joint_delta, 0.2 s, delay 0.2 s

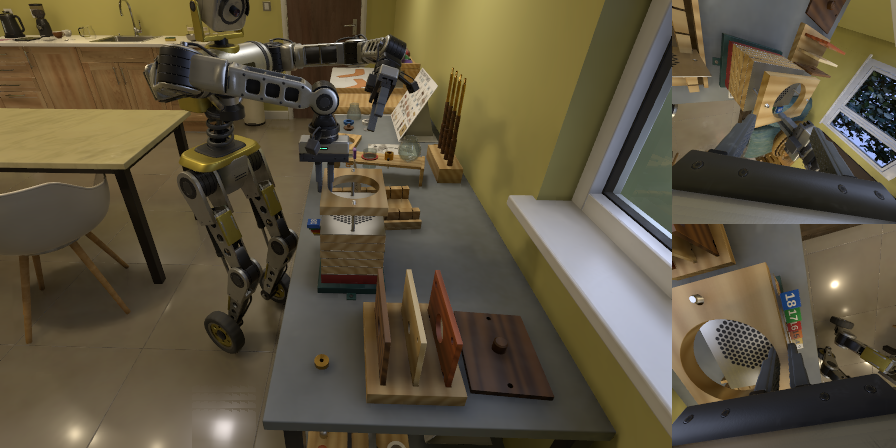R joints 109 30 -119 73 -69 77 -83, 542 -202 240, 0 0 -100, -86 -50 0, 13. L joints 95 24 -83 70 -63 60 74, 573 -13 357, 16 -71 -69, 49 -55 68, 75. Torso joints 434. Base. Camera 984 -864 653, -44 71 -55, 85 53 0

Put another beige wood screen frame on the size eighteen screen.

R451499491500473449507488 L500500500501500500500500 B500500500
